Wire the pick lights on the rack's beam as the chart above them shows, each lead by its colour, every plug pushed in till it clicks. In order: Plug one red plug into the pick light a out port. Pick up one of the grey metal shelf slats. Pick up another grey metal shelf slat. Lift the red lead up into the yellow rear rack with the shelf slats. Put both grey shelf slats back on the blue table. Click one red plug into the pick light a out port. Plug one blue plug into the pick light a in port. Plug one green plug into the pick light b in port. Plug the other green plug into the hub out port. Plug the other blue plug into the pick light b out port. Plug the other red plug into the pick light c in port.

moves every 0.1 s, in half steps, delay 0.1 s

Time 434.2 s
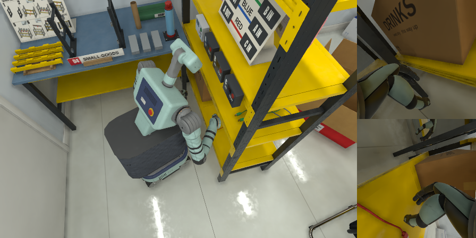C560 R560858456547588511475501597036t513515604i518564605m504563605e515811363 L491866523530596498477504403044t513489605i518433605m503432605e403807505

R562518515
R560520516
R562520515e545492534
R561520513
R554518513
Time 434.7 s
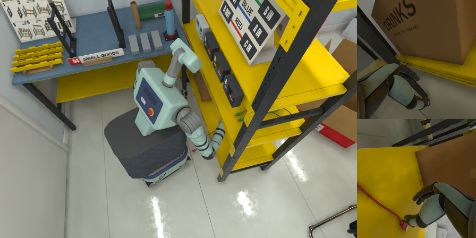C560 R577865461547588511475501597036t513515604i518564605m504563605e529809371 L491866523529596498477504403044t513489605i518433605m503432605e403807505

R545514511
R533508509
R522502506
R511500503
hold
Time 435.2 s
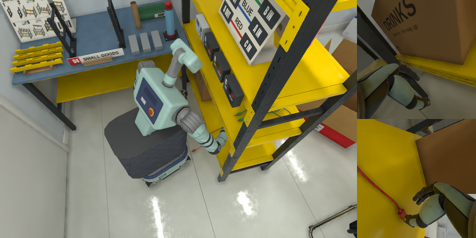C560 R589869463547588511475501597036t513515604i518564605m504563605e538806378 L491866523529596498477504403044t513489605i518433605m503432605e403807505

hold
hold
R500498500498498501500i500499500
R504502502499498503500i500500501
R508508502500496507500t500505500i500497500m500499500
R509512504498496508500t500501500i500499500
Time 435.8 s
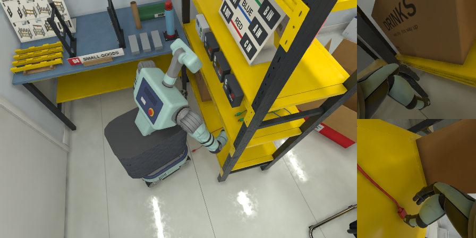C560 R590870464546588511474502596036t513515604i518563605m504563605e539805379 L491866523530596498477504403044t513489605i518433605m503432605e403807505

R509514504496496509500t500504500i500496499m500498500
R508512502496496509500t500499500i500499500m500501500
R507512500498496508500m500499500
R505512501499496505500t500499500m499500500
R504512502499498503500m500499500
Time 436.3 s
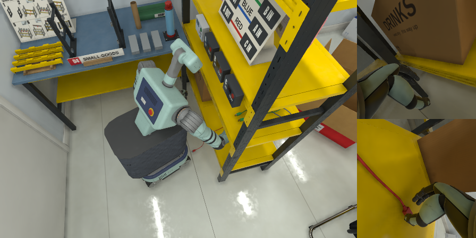C560 R592875465538592511470502595032t513517604i518561605m504563605e544803385 L491866523530596498477504403044t513489605i518433605m503432605e403807505

R503514501t500501500m500499500
R503510501t500503500i500497500
R501506502t500501500i500499500m500499500
R498502501
Ri500501500
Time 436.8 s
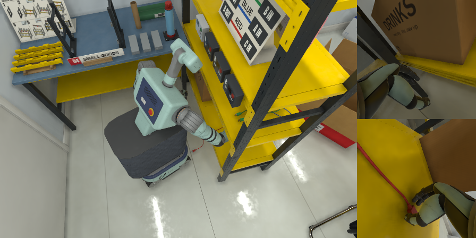C560 R594879465536593511469501595029t513519604i518559605m503561605e544802389 L491866523530596498477504403044t513489605i518433605m503432605e403807505

hold
Ri500501500
Rt500502500i500498500m500498500
R502496499m500499500
R504496500t500508499i500494499m500498500
R504498500t501515497i500490498m500495499
R504498500t501517495i500488496m500494498
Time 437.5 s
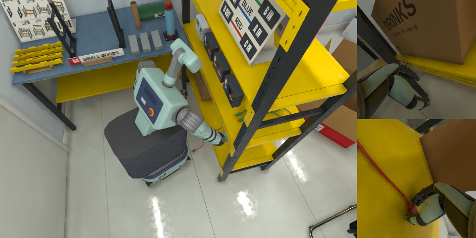C560 R594879465536593511469501595025t513521604i517557605m503559605e545802390 L491866523530596498477504403044t513489605i518433605m503432605e403807505

Rt499495501i500504501m500500501
Rt499491502i500506501m500502501
Rt500490502i500507501
Rt500499501i500501501m500498500
Rt500506500i500497501m500495500
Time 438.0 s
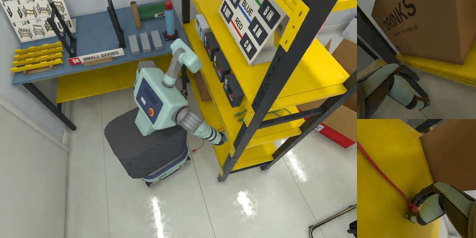C560 R595879465536593511469501595023t512521604i517556605m503557605e545802391 L491866523530596498477504403044t513489605i518433605m503432605e403807505

hold
Rt500506500i500495500m500495500
Rt500505500i500493500m500495500
Rt500499500i500493500m500499500
Rt500502499i500497499m500499499
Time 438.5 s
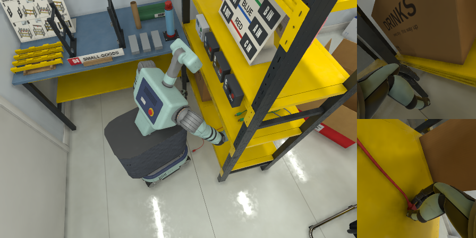C560 R595879466536593511469501595013t513526605i517553606m503552606e545802391 L491866523530596498477504403044t513489605i518433605m503432605e403807505

Rt501510497i500494497m500497498
R501500497t502518494i500490496m500495498
Rt502521492i500487495m500493497
Rt502520493
hold
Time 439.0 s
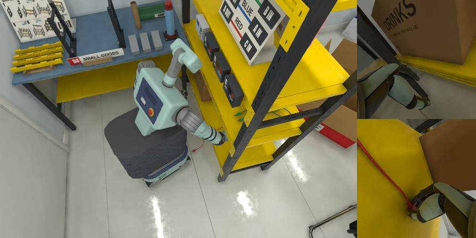C560 R595879466536593511469501595011t513528604i518552606m503551605e545802391 L491866523530596498477504403044t513489605i518433605m503432605e403808505

R498496497
R495492496
R494486497
R492480498t501513496i499490497m501495498
R492478498
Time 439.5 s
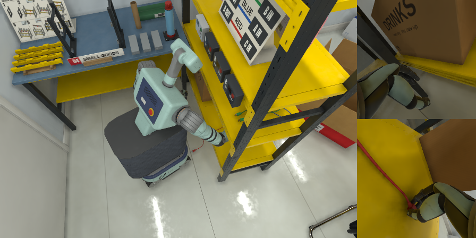C560 R594878465536593510469501595011t513528604i518551606m503551605e545802389 L492866523529596498477504403044t513489605i518433605m503432605e403808505

R494480497
R495484499
R495488499
R497492499
hold
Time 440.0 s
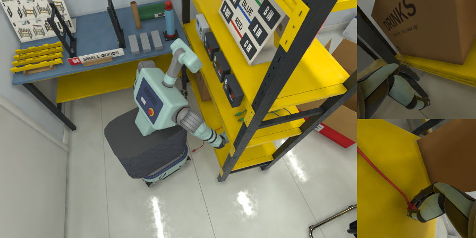C560 R593874465537593510469502595011t513527605i518551606m504551605e545802385 L491866523530596498477504403044t513489605i518433605m503432605e403807505

hold
hold
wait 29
R495488499
R489482497
R484476496
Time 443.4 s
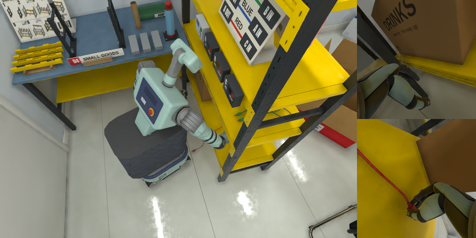C560 R592873465536593511469501595011t513527605i518551606m504551605e545802384 L491866523530596498477504403044t513489605i518433605m503432605e403807505

R477468497
R473462497
R470460497t502515495
R468460498t502517494i499489496
R468462498t502519493i499487495m500494498
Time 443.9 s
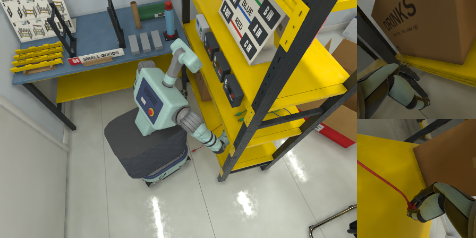C560 R585864464537592510469502595011t513528605i518551606m504551605e544802377 L491866523530596498477504403044t513489605i518433605m503432605e403807505

R466466497t502520493
R464470498
R464474498
R463474501t502516494i500489496
R461474500t501514495i500490496m500495498
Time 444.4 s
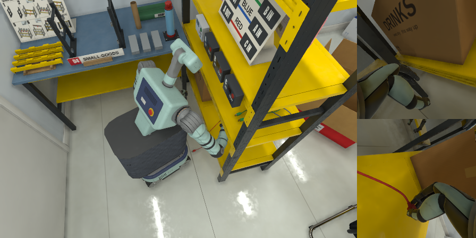C560 R576856463537592510469502595011t513528605i517551606m503551605e540803371 L491866523530596498477504403044t513489605i518433605m503432605e403807505

R461476500
R459476501
R458476504500498500500i499491497
R458480504
R456480505
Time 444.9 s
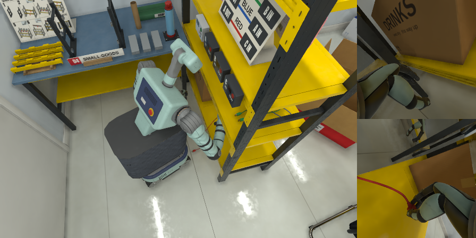C560 R565850464537592511468502595011t513527605i518551605m503551605e536804368 L491866523530596498477504403044t513489605i518433605m503432605e403807505

R456480505500498500500
R455482506
R453482507
R452484505
R456488505501498502500
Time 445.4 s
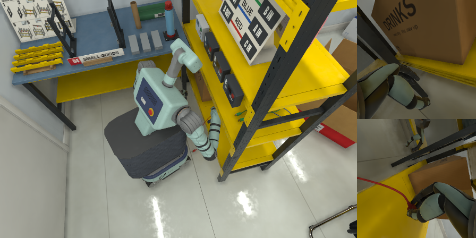C560 R552846466537592511468502595011t513528605i518551605m503551605e530807367 L491866523530596498477504403044t513489605i518433605m503432605e403808505

R464488505
R473492504
R479494503
hold
hold
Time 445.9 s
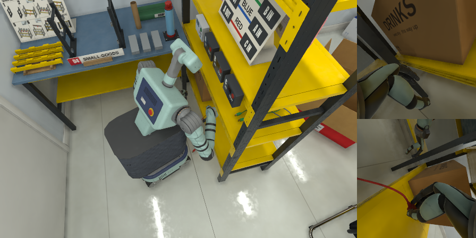C560 R544844467536593512467501594011t513528605i518551605m503551605e526809368 L491866523530596498477504403044t513489605i518433605m503432605e403808505

hold
hold
hold
hold
R499498498
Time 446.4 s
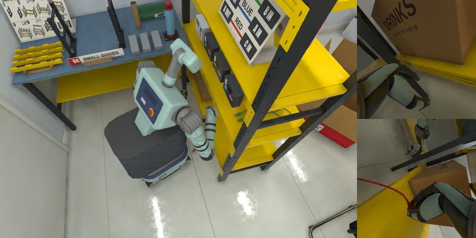C560 R544844467536593512467501594011t513528605i518551605m503551605e526809368 L491866523530596498477504403044t513489605i518433605m503432605e403808505

hold
hold
hold
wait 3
B493503497
B479508493
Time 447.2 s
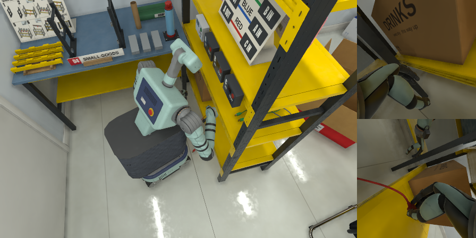C560 R544844467536593512467501594011t513528605i518551605m503551605e526809368 L491866523530596498477504403044t513489605i518433605m503432605e403808505

R496492498499500498500 B466513488
B457517485
B453518484
B456517485
B464513488
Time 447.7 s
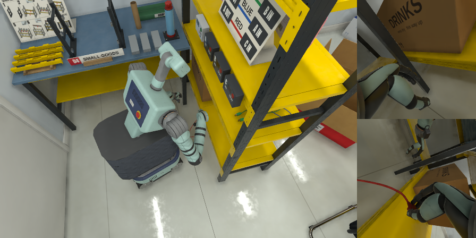C560 R527844457537593510471502596011t513528605i518551605m503551605e504809360 L476866516530595496473505404044t513489605i518433605m503432605e387807502

B477508492
hold
R503500501
hold
hold
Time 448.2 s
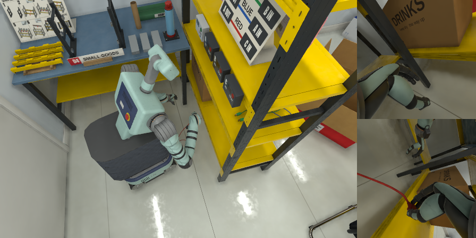C560 R517845453536593508474502596011t513528605i518551605m503551605e492809356 L468866512529596495471504405044t513489605i518433605m503432605e379808501

hold
hold
hold
hold
hold
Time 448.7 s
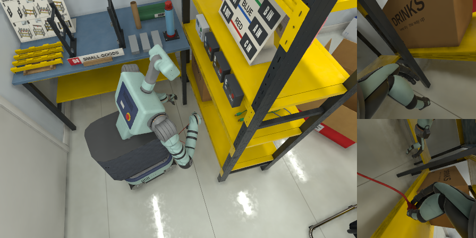C560 R517844452537593509474502596011t513528605i518551605m503551605e491809356 L468866512529596495471504405044t513489605i518433605m503432605e378808501

R500490500 L500490500
R500482500e509482499 L500484500e504488507
R500476500e510466497 L500478500e507476508
R499470498502500499500e506458499 L500470500502500499500e507468505
R497468499e504454500 L500466500e506462503
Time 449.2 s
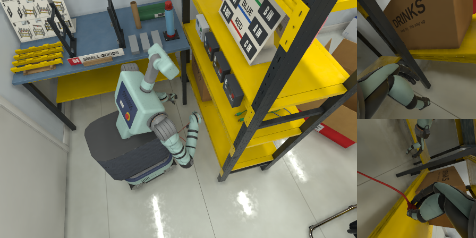C560 R517841453537593509474502596011t513528605i518551605m503551605e493806355 L469863513530595496471505405044t513489605i518433605m503432605e379805502

R500462500e504444500 L500460500e506456503
R500454500e505438501 L500456500500500500500e505450501
R499450498499500498500e505436501 L500452500e505448501
R499446498e505436501 L499446498e504448502
R497450499e503438501 L499448498500500500500e503448501
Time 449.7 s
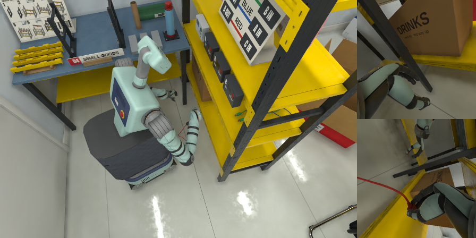C560 R518830453538592509474501596011t513528605i518551605m503551605e494790355 L469852513530595496471506405044t513489605i518433605m503432605e380792502

R500454500e501438502 L498454501e503450498
R500458500e499440503 L500458500e505450497
R497458499e499440503 L499460498e505450497
R497456499e498442501 L499458498e504450495
R499456498e499442503 L500456500e504452495
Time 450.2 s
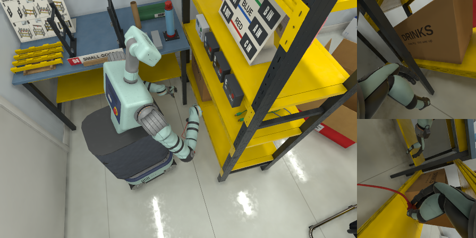C560 R518817453538592509474501596011t513528605i518551605m503551605e493773355 L469839513531595497471506405044t513489605i518433605m503432605e380778502

R499456498e499444503 L500456500e502452496
R500460500e498444504 L499458498e504452495
R498458501e498444504 L499456498e504452495
R499456498e498444504 L497458499e504452495
R499458498e498444504 L497460499e504452495
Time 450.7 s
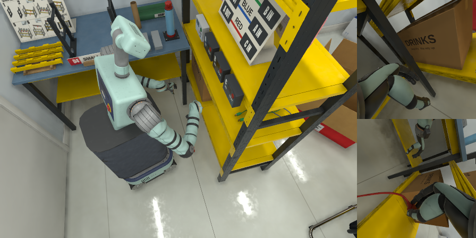C560 R518806453538592509474502596011t513528605i518551605m503551605e493757355 L469828513531595496471506405044t513489605i518433605m503432605e381764500

R497458499e498444504 L499456498e504452495
R497458499e498446504 L500458500e504454495
R499458498e498448504 L498460501e503456494
R499460498e498448504 L499460498e503456494
R498456501e498448504 L499456498e502454496
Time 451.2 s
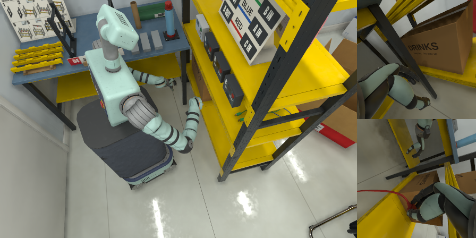C560 R518795453538592509474502596011t513528605i518551605m503551605e492742356 L469817513530595497471506405044t513489605i518433605m503432605e381751498

R497456499e499448505 L499456498e502454496
R497458499e498448504 L497460499e503456494
R499460498e496450505 L497460499e503456494
R499458498e498450504 L497456499e502456496
R499458498e499450505 L499458498e504456495
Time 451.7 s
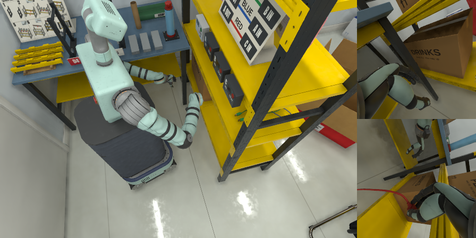C560 R517784453538592509474502596011t513528605i518551605m503551605e490728357 L469806513530595497471506405044t513489605i518433605m503432605e381739497

R499460498e499450505 L499462498498500501500e505456493
R499458498501500502500e499450505 L499458498e503456494
R499456498e499450505 L497456499e502456496
R497456499e499450505 L497456499e502456496
R497458499e499452505 L499456498e504456495
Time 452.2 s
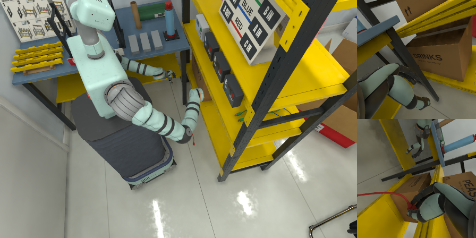C560 R518773453537592509474501596011t513528605i518551605m503551605e490714357 L469795513530595496471505405044t513489605i518433605m503432605e382726496

R497458499e499452505 L497458499e503458494
R497460499498500501500e497452506 L498460501e503458494
R499458498e497452506 L499458498e504456495
R499456498e498452504 L499458498e504456495
R497456499e499452503 L499456498e502456496
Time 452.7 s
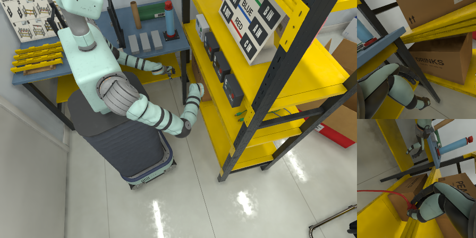C560 R517762453537592509473502596011t513528605i518551605m503551605e489701358 L469784513530595496471505405044t513489605i518433605m503432605e382714494

R497458499e499452503 L497456499e502458496
R499460498e498454504 L497460499e503458494
R499460498e498454504 L499460498e503458494
R497460499e500454504 L499460498e504458495
R499464498e499456505 L497466499e506460494
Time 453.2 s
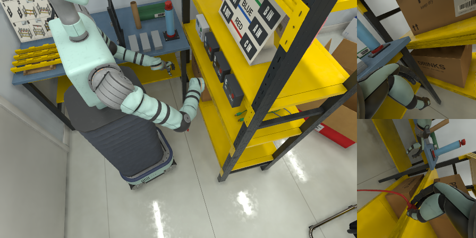C560 R517751453537593509474502596011t513528605i518551605m503551605e488688359 L469773512530595496471505405044t513489605i518433605m503432605e382702493

R499472498e497460506 L497472499e507462492
R497478499e499470505 L497478499e506472494
R497484499t500514495m501494498 L499484498
R497490499 L499490498
hold
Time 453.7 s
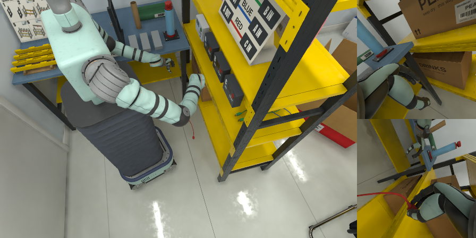C560 R517745453537593509474501596011t513528605i518551605m503551605e488679360 L468766512530595496471505405044t513489605i518433605m503432605e383694491

hold
hold
R499494498
hold
hold
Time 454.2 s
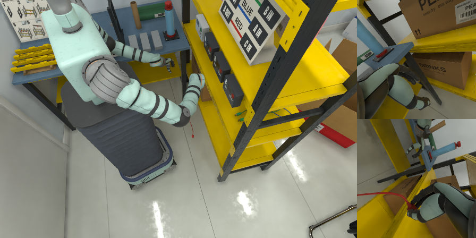C560 R517744453537593509474502596011t512527604i518551605m504551605e488679360 L468766512530595496471505405044t513489605i518433605m503432605e383694492

hold
hold
hold
hold
hold
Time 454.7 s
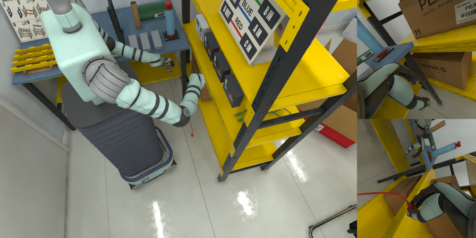C560 R517744453537593509474502596011t512527604i518551605m504551605e488679360 L468766512530595496471505405044t513489605i518433605m503432605e383694492

hold
hold
hold
hold
hold
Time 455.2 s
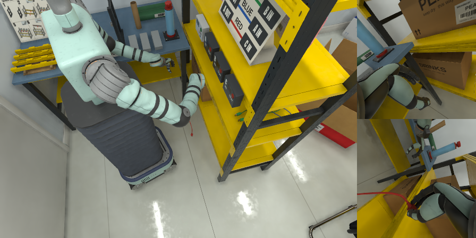C560 R517744453537593509474502596011t512527604i518551605m504551605e488679360 L468766512530595496471505405044t513489605i518433605m503432605e383694492

hold
hold
hold
hold
hold
